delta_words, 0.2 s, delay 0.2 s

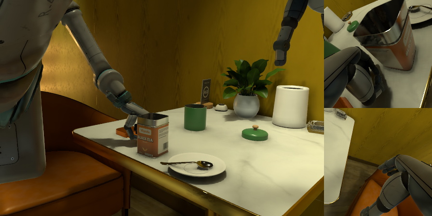R 233 10 445, 0 100 0, 95 0 30, 93, tips 15 -10 122, 21 103 119, 4 105 123, -13 105 119, -28 102 98. L -61 295 857, -1 99 -10, -99 -3 -16, 0, tips 18 -39 103, 20 -53 103, 6 -36 85, -9 -31 77, -18 -32 69. Camera 1058, 0 21 98, 100 -2 0

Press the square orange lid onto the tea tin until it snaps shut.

R right 0t500500500 L up 3 tipaway 0t500500500i500501499m500500500r500500499l501500500
